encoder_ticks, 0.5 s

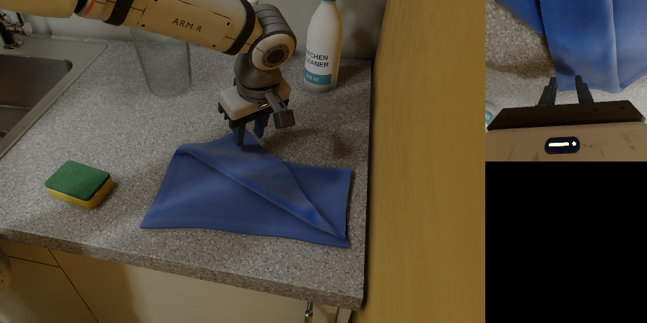R joints -43 49 73 17 61 80, 501 492 943, -18 18 -97, -72 -70 1, 33. Torso joints 512. Camera 648 -57 1429, -20 69 -70, 97 24 -5
1557,2600,2875,2243,2737,2960,33,512

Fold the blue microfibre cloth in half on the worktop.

1555,2618,2879,2247,2715,2954,33,512
